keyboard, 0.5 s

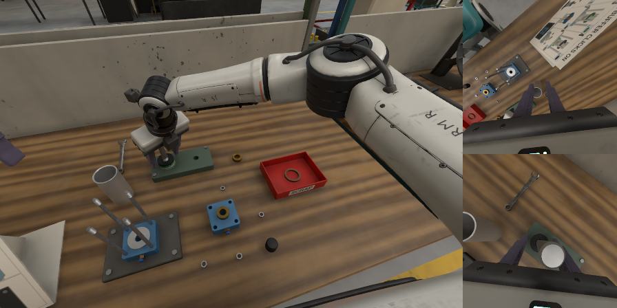R -204 437 383, -26 93 24, 68 0 73, 66. L -359 219 198, 0 100 0, -98 0 18, 30. Base. Camera 494, 0 74 67, 100 0 0

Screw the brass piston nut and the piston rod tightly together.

R> d4 r14 s4
